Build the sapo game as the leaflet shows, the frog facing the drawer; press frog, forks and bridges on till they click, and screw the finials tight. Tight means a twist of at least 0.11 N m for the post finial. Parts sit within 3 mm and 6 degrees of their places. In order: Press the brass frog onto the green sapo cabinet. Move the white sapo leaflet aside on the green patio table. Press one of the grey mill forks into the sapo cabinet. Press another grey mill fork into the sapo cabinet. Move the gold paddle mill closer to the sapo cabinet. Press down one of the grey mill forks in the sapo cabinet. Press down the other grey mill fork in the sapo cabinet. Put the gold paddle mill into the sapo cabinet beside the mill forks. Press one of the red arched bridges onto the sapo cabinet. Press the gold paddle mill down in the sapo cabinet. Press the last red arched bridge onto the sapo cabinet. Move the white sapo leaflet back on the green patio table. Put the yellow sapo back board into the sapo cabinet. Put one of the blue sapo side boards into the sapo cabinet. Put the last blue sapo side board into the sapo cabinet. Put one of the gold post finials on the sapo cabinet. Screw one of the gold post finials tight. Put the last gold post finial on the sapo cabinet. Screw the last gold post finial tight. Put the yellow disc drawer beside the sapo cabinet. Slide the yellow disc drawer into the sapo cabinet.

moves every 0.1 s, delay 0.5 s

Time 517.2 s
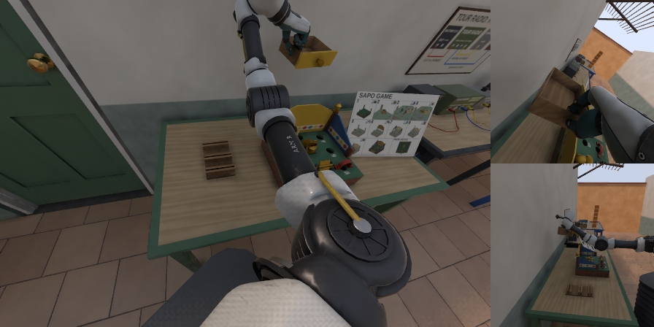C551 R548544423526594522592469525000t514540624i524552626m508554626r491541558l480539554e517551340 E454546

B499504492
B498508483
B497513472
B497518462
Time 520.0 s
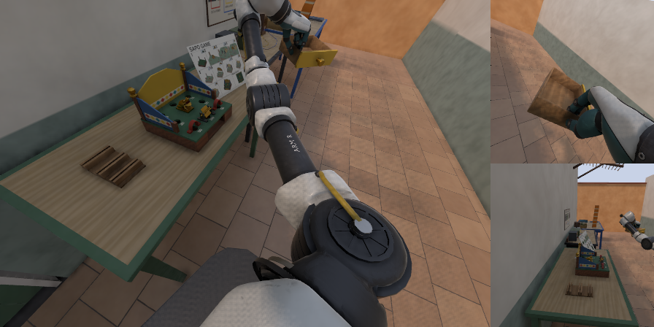C551 R548543423525594522592469525000t514540624i524552626m508554626r491541558l480539554e518551340 E454546

hold
hold
hold
R493507492499497499500
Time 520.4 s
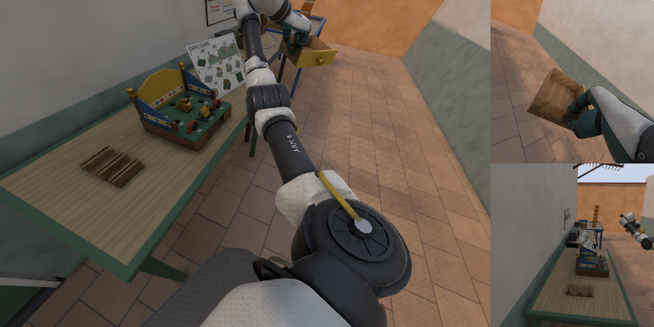C551 R548543423525594522592469524000t514540624i524552626m508554626r491541558l480539554e517551339 E454546

R485517487499494498500
R479526484498492497500
R477528484497492496500
R476530483497492496500
R476530482497492497500
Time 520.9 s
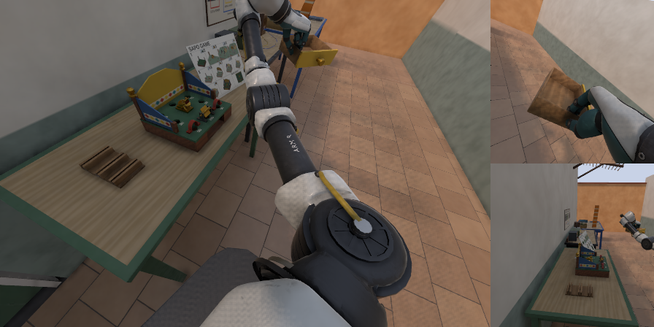C551 R548543423525594522592469524000t514540624i524552626m508554626r491541558l480539554e517551339 E454546

R476530481497491497500
R474531481497491497500
R475531481497491497500
R476531482497491496500
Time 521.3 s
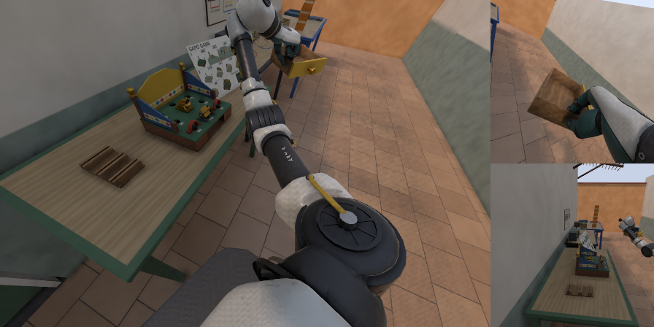C551 R539555417527594522587467536000t514540624i524552626m508554626r491541558l480539554e518571336 E454546

R476531483497491496500
R475532483497491497500
R475532483497491497500
R475532483497491497500
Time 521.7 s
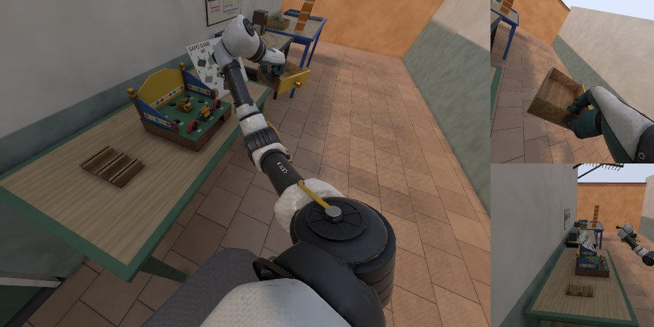C551 R529569410528594522581465548000t514540624i524552626m508555626r491541558l480539554e519585330 E454546

R475532483497492497500
R475533482498491497500
R475533482498491497500
R476532482497491497500
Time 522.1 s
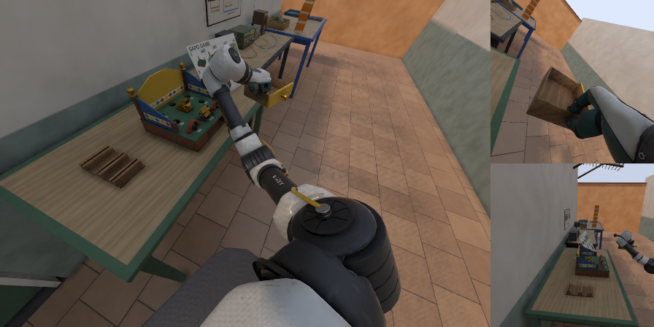C551 R519583403530593521572464560000t513540623i524552626m508555626r491541558l480539554e518597323 E454546

R476531482497491497500
R476531483498491497500
R476530484498491497500
R476530484497492497500
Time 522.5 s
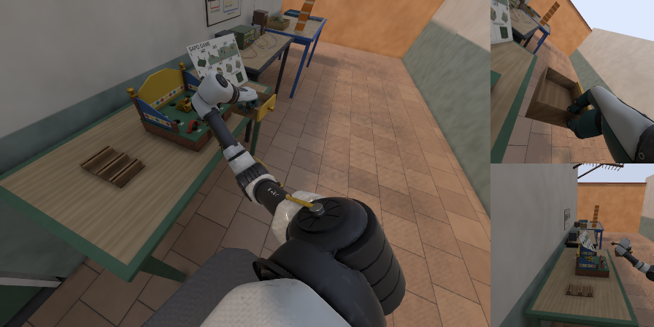C551 R509597397531593521562463570000t512540623i524551625m508556627r491541558l480539554e515607313 E454546

R479525486498493497500
R483520488499494498500
R490511492499496499500
R496503497500498500500
